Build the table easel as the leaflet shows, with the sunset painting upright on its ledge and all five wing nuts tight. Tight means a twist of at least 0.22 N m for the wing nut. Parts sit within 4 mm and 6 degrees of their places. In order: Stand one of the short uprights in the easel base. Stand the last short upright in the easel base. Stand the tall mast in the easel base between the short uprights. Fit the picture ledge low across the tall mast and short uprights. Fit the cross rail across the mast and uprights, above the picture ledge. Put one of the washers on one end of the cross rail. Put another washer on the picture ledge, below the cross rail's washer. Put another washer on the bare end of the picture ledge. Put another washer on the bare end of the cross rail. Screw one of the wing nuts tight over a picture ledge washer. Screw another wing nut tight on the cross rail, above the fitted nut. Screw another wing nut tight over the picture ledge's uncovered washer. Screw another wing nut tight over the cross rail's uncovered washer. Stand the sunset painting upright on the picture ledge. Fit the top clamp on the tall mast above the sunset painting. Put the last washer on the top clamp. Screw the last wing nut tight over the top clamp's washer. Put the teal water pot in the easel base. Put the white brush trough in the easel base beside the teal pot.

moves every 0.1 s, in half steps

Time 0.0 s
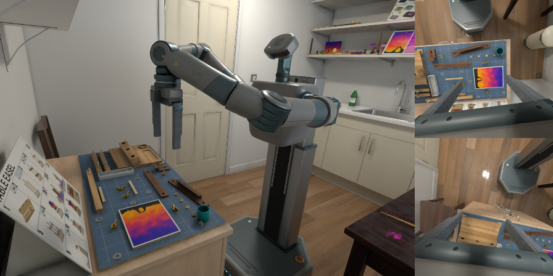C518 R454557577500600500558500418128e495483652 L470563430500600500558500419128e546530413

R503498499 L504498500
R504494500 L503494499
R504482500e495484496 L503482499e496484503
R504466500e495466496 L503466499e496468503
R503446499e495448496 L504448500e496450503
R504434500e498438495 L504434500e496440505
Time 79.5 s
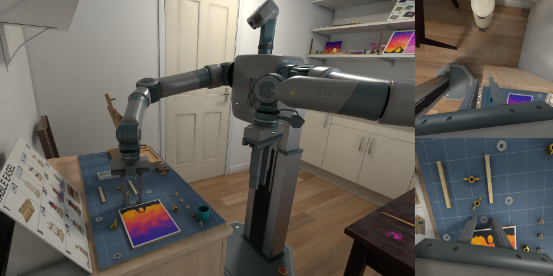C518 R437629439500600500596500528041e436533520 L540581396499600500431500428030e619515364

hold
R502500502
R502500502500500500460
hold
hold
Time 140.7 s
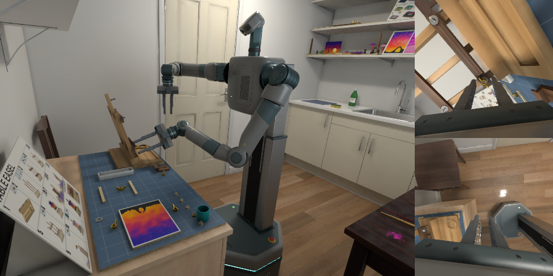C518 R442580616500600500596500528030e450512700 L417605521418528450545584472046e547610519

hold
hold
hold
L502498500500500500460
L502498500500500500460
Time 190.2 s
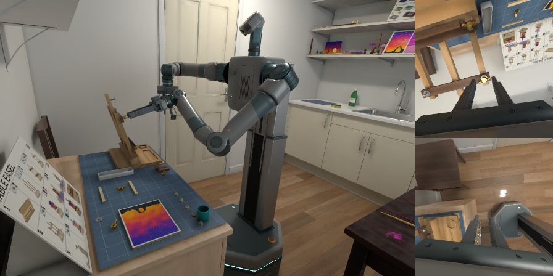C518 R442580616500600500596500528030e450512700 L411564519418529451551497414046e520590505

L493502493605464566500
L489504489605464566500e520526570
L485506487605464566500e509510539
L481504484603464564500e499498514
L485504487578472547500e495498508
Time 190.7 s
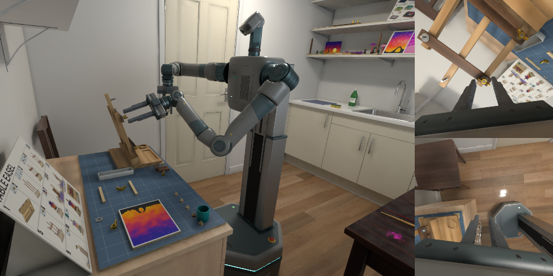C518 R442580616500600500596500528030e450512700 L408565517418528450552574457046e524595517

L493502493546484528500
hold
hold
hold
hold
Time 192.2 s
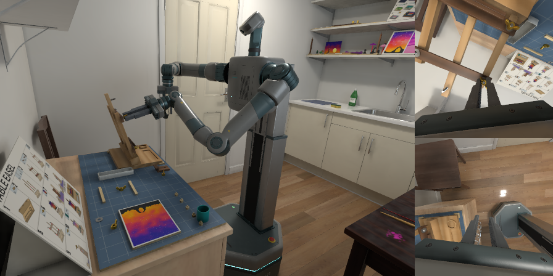C518 R442580616500600500596500528030e450512700 L407565516418528450557541429014e519588503

L502498498376542425500
L502498498376542425500e456404406
L502498500376544425500
L502498500376544425500e457390424
L502498500376544425500
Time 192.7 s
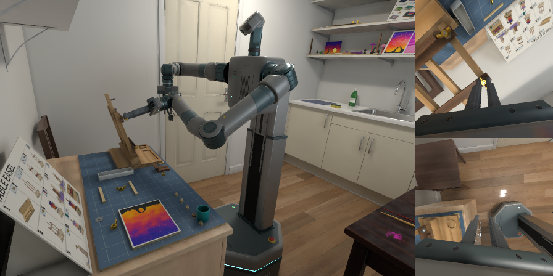C518 R442580616500600500596500528030e450512700 L406565516418528450528444422014e511569484

L502498500376542425500e457380446
L502498500376542425500
L502498500374542424500
L502498500376542425500e460370480
L502498500376542425500
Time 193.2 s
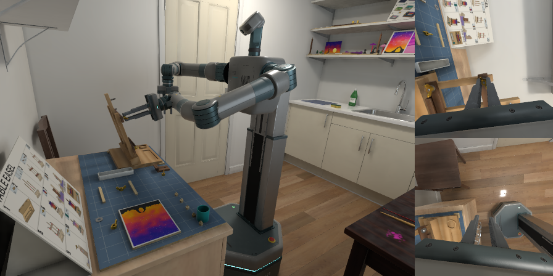C518 R442580616500600500596500528030e450512700 L406565516418528450470405497014e502545475

L502498500376542425500
L502498500376544423500
L504498502374544422500e468368525
L504498502376542425500
L504498502376542425500
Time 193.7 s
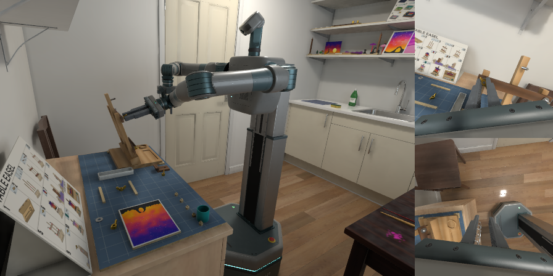C518 R442580616500600500596500528030e450512700 L406565516418528450443466575014e496518477

L502498500376542425500e477374556
L502498500376542425500
L502498500376542425500
L504498500376542425500
L504498500376542425500
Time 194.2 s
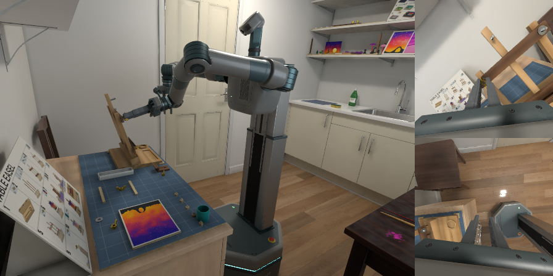C518 R442580616500600500596500528030e450512700 L406565516418528450476563574014e492493490

L504498500378542425500e494402606
L504498500384540429500
L504498500393536434500e499446580
L502496500424526453500e500474540
hold
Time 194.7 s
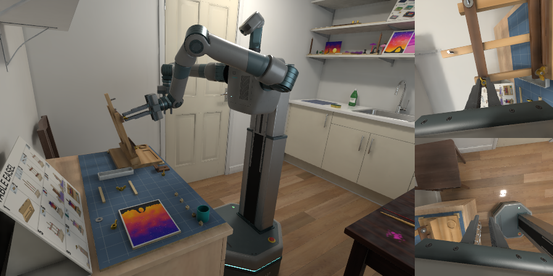C518 R442580616500600500596500528030e450512700 L406565516418528450529596506014e491478508

hold
hold
L504496500498500500500
hold
hold
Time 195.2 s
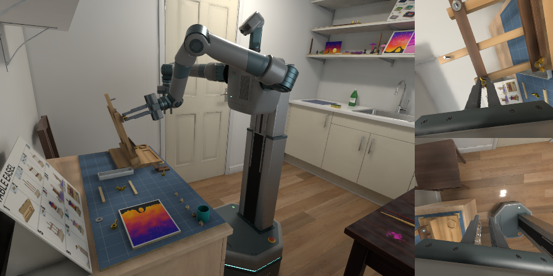C518 R442580616500600500596500528030e450512700 L406565516418528450533594498014e491478508

L504496500500500500532
hold
hold
hold
L504500502517494510500e498532460
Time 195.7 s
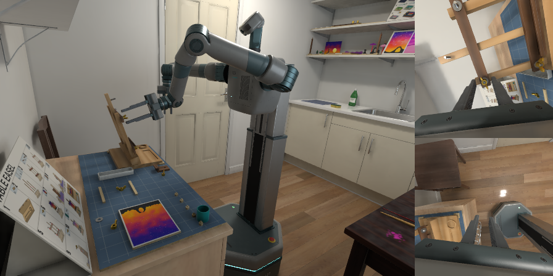C518 R442580616500600500596500528030e450512700 L406565516418528450533594498046e491477508

L508498505553482533500e499584398
L516496503589470554500e504614368
L522492504614460571500e509624374
L526490504622458575500
L521490510626456578500
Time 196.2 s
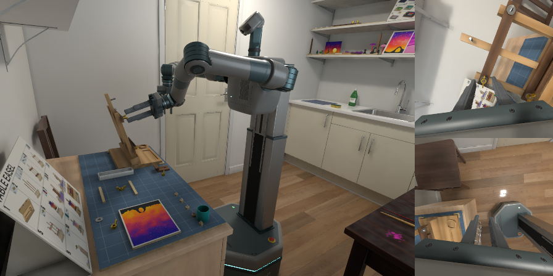C518 R442580615500600500596500528030e450512700 L409565518418529451491579561046e492496487

L517492510625456580500
L510494505627456580500
L506496499627456580500
L505496494627456580500
L504498496625456580500
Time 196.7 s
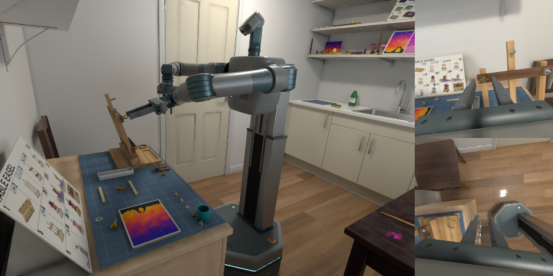C518 R442580616500600500596500528030e450512700 L410564519418529451446488583046e497522476

L504498498626454578500e533638491
L502498500626456578500
L502496500627456580500
L502498498625456580500
L504498496625454580500e541632538
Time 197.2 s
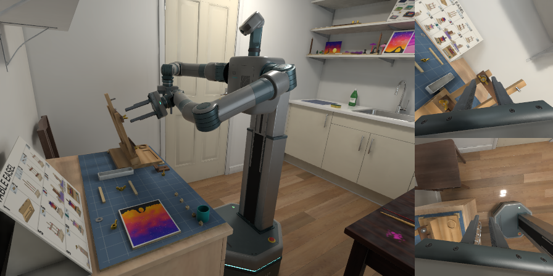C518 R442580616500600500596500528030e450512700 L410564519418529451459410516046e504551476

L504498498626454578500
L504498500627456580500
L504498500627456580500e546616570
L504498498625456580500
L504496500626456578500e544598588
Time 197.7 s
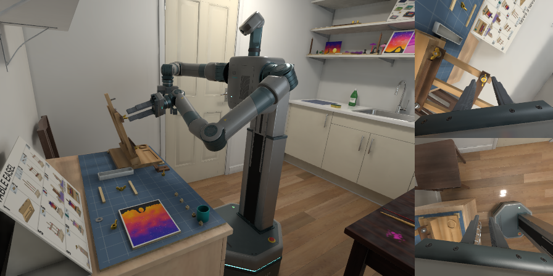C518 R442580616500600500596500528030e450512700 L410564519418529451517430431046e513575488

L504498500626456578500
L502498500624456577500e538576594
L504498498616458573500e534562589
L502498498610460568500
L498500496607462566500e532546593
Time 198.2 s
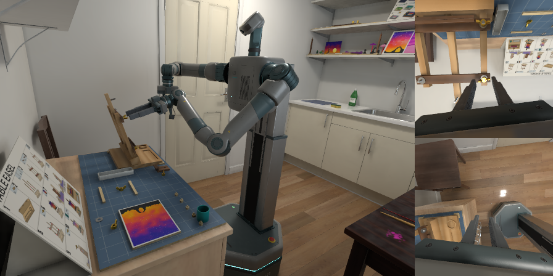C518 R442580616500600500596500528030e450512700 L410564519418529451556520419046e521591507

L493502491605464566500e525534583
L487504489603462565500e513518553
L483504484603464564500e502506524
L481504486597466559500e495498506
L487502489568476542500e494496497
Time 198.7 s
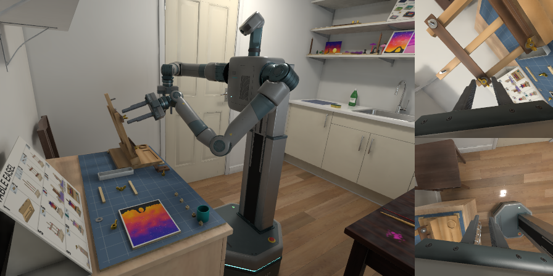C518 R442580616500600500596500528030e450512700 L407565516418529450546585473046e524595518

L495500493538488524500
L500498498513496509500
hold
hold
L504498500500500500460
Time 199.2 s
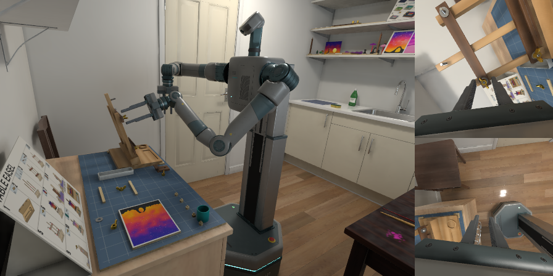C518 R442580616500600500596500528030e450512700 L406565516418528450541590484046e524595517

L504498500500500500460
L504498500500500500460
L502498500500500500485
hold
L502496500475508486500
L502496500437522462500e480472436
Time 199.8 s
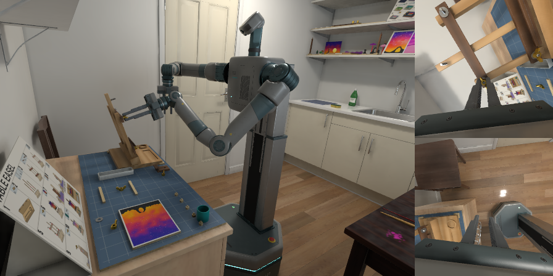C518 R442580616500600500596500528030e450512700 L406565516418528450542589482014e523595517

L502496500401534441500
L502498498384540429500e462438386
L502498498378542427500
L504498498376544425500e458418392
L504498500376544425500
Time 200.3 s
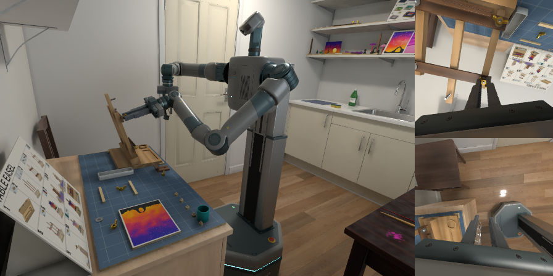C518 R442580616500600500596500528030e450512700 L406565516418528450556524421014e517583497

L502498500376544425500e456402410
L502498498376544425500
L502498498376544425500e456386428
L502498500376544425500
L502498500376542425500e458376450
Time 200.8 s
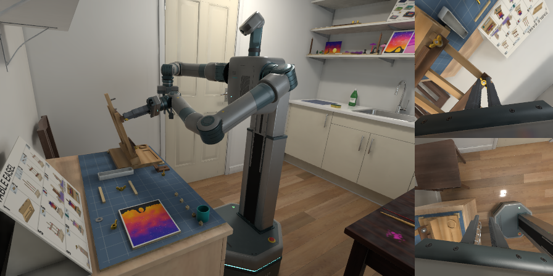C518 R442580616500600500596500528030e450512700 L406565516418528450518430431014e508562480

L502498500376542425500
L502498500376544425500
L502498500376544425500e461368482
L502498500376544425500
L504498500376544425500
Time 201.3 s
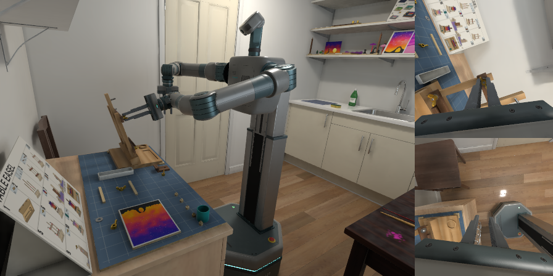C518 R442580616500600500596500528030e450512700 L406565516418528450461409514014e500536474

L504498500376544425500
L504498500376542425500e469366529
L502498500376542425500
L502498500376542425500
L502498500376542423500
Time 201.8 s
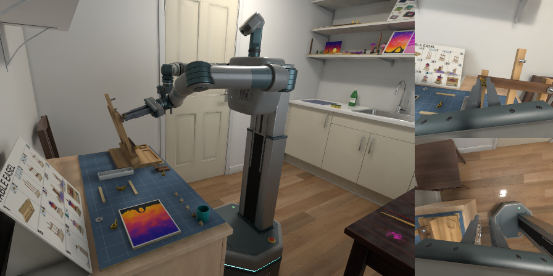C518 R442580616500600500596500528030e450512700 L406565516418528450445484582014e494510480

L502498500374542424500
L502498500374542424500
L504498500376542425500e488392593
L504498500376542425500
L504498500380540427500
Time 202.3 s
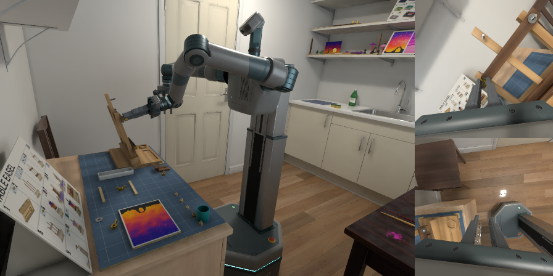C518 R442580616500600500596500528030e450512700 L406565516418528450487576564014e491487497

L502498500386538429500
L502498500403534439500e500458564
L502496500435522460500
L504496500468512479500e500500504
hold
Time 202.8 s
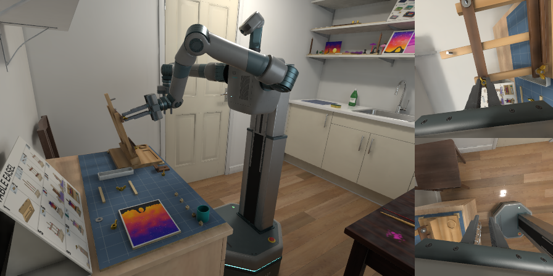C518 R442580616500600500596500528030e450512700 L406566516418528450528596507014e491477509

hold
hold
L504496500500500500532
hold
hold
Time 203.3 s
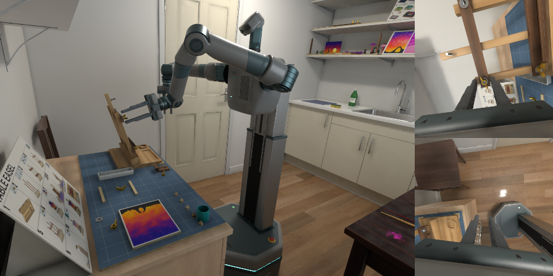C518 R442580616500600500596500528030e450512700 L406565516418528450529596506046e491477509

hold
hold
L506500503527490516500e498548438
L510496505565478538500e500592386
L518496506599466559500e504618364
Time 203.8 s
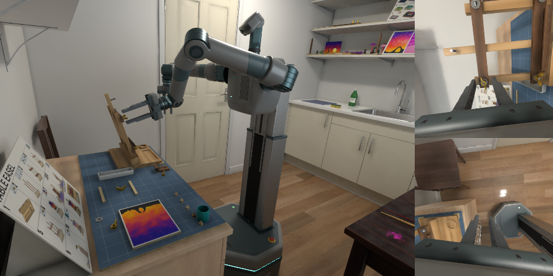C518 R442580616500600500596500528030e450512700 L407565517418529451518595526046e491482502

L524490504618460573500
L526488506624456577500
L521488508625456580500
L513492507627456580500
L508496501627456580500
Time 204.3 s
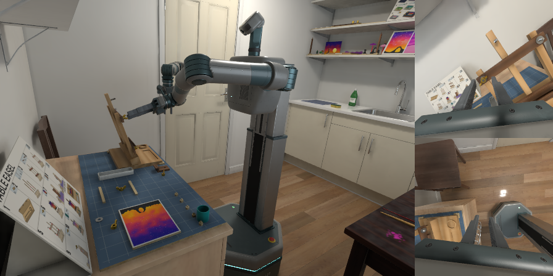C518 R442580616500600500596500528030e450512700 L410564519418529451461535585046e494506481

L504498496627454580500
L505498494628454578500
L504498496625454580500
L504496498625456580500e533638493
L502498498625456580500
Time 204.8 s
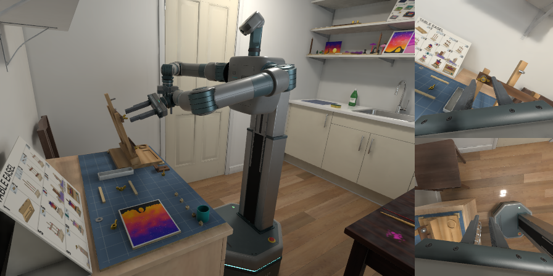C518 R442580616500600500596500528030e450512700 L410564519418529451445437555046e499535475

L502496496627456580500
L502498496627456580500e540634528
L504498496627454580500
L504498498626454578500
L504498500626456578500e545620562
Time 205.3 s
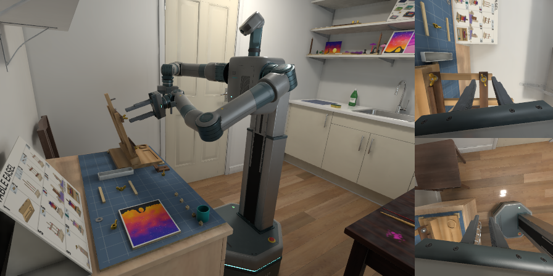C518 R442580616500600500596500528030e450512700 L410564519418529451488407465046e507562480

L504498498626456578500
L504498498625454580500e545606578
L504498498627454580500
L504498498625454580500
L504498498622458575500e540576592
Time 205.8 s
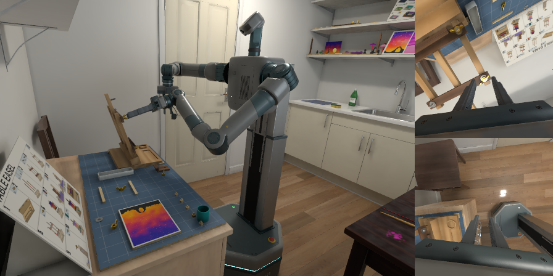C518 R442580616500600500596500528030e450512700 L410564519418529451544478413046e517584497

L504498498614460571500e534560585
L502498496608462568500
L497500494607462566500e530544593
L491504491605462566500e521530574
L485504489605462566500e511516551
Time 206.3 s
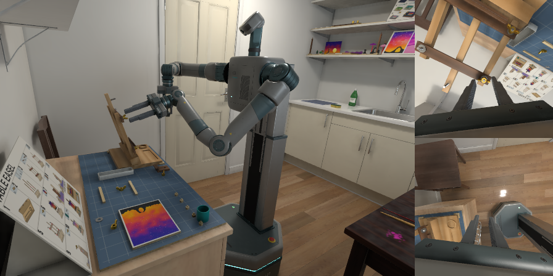C518 R442580616500600500596500528030e450512700 L409564518418529450555563445046e523594515

L481506486603464565500e500502518
L483504486589470556500e496496502
L489502491559480535500e493494493
hold
hold
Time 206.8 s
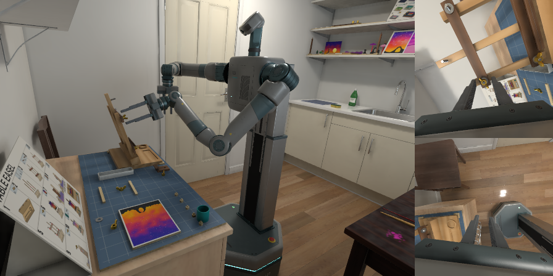C518 R442580616500600500596500528030e450512700 L406565516418529450538592491046e523595517

L502498500502500502500
hold
L504498498
L504498498500500500460
L504498498500500500460
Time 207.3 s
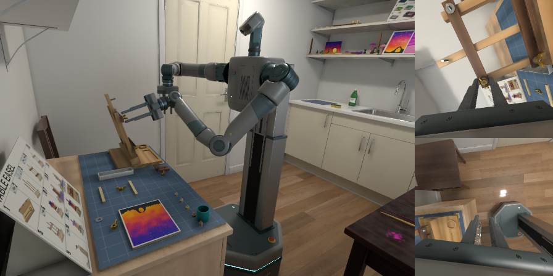C518 R442580616500600500596500528030e450512700 L406565516418528451537592491017e523595516

L504498498500500500468
hold
L502496498494502497500
L502496500464512479500
L502496500426526455500e474466427
L502496500393536436500
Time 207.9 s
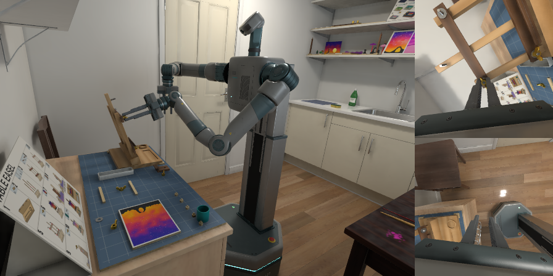C518 R442580616500600500596500528030e450512700 L406565516418528450545586475014e522593512

L502498498378542427500e458430386
L502498498374544424500
L502498498374544424500e455410394
L502498500374544424500
L502498500372544424500e456394414
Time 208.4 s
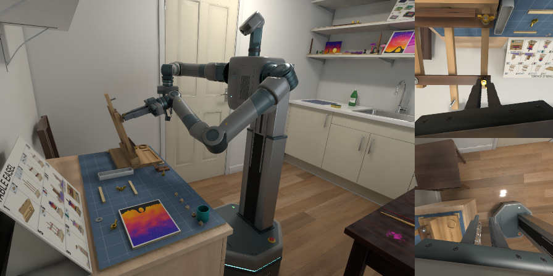C518 R442580616500600500596500528030e450512700 L406565516418528450553504415014e514578490

L502498500372544422500
L502498500372544422500e456380434
L502498500374544424500
L502498500374544424500e458374456
L502498500374544424500
